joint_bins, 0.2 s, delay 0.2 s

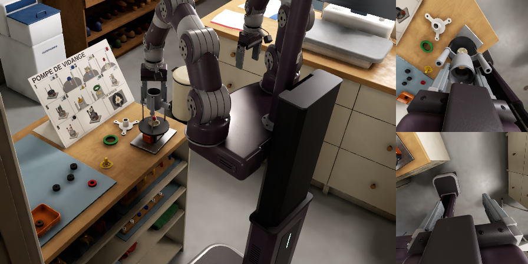R joints 28 -8 31 125 0 32 -28, 278 -307 310, 0 0 -100, 0 -100 0, 94. L joints -22 31 29 84 0 36 -22, 454 30 218, 0 0 -100, -70 -72 0, 56. Torso joints 891. Base. Camera -576 998 1159, 50 -61 -62, -74 -67 6

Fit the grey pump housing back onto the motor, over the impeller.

128 128 128 128 128 128 128 255 128 145 132 119 128 117 128 127 128 128 128 128
